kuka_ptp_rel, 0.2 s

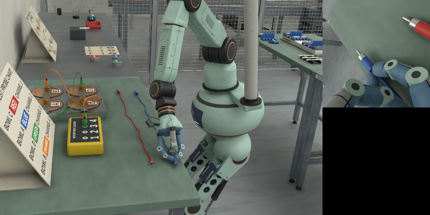R joints -41 37 116 110 31 23, 295 473 16, -1 72 -70, 1 -70 -72, 13, tips 0 28 102, 8 -1 142, -7 -1 142. Torso joints 266. Base. Camera 641 1574 689, -24 -89 -39, -97 24 5

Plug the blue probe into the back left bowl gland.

PTP_REL {A1 0.34, A2 -2.26, A3 0.35, A4 -4.64, A5 -0.22, A6 3.56}
GRIP(15.6)
